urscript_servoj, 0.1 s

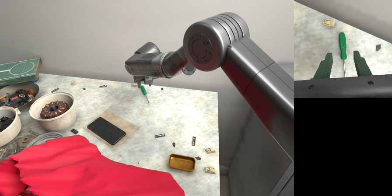R joints -7 74 38 -14 44 31, 880 0 64, 43 -12 -90, -27 -96 0, 42. Torso joints 430. Camera 183 368 613, 69 -37 -63, -51 -86 -5
servoj([-0.1233, 1.2969, 0.6659, -0.2492, 0.7624, 0.5416])
rq_move(158)
set_torso([0.430])

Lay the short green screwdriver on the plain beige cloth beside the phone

servoj([-0.1199, 1.3292, 0.6282, -0.2432, 0.7667, 0.5293])
